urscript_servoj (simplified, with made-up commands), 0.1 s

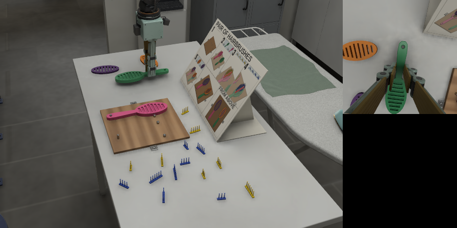R joints -7 54 76 0 50 7, 966 111 926, 0 0 -100, 0 -100 0, 23. Torso joints 153. Base. Camera 571 -1287 1779, 27 75 -60, 95 -32 1
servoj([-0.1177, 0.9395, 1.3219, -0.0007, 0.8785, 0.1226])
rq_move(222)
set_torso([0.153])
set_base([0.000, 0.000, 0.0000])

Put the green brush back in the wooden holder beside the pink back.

servoj([-0.1044, 0.9123, 1.3302, 0.0022, 0.9009, 0.1556])
rq_move(255)
set_base([0.000, 0.000, -0.0001])
